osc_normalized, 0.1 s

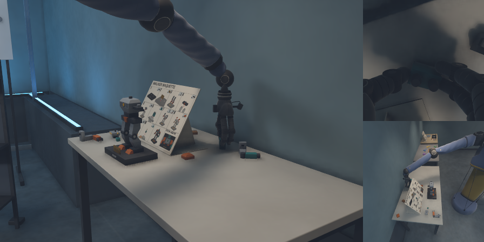R 906 -748 40, 0 0 -100, -93 -37 0, 39, tips 0 -31 176, 15 27 177, -15 33 178. Base. Camera -554 -810 437, 96 16 -21, 17 -99 0

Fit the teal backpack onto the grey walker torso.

[0.000, 0.000, 0.000, 0.000, 0.000, 0.000, 0.81, 0.000, 0.000, 0.000, 0.000, 0.006, -0.002, 0.000, -0.009, -0.001, 0.000, 0.000, 0.000]
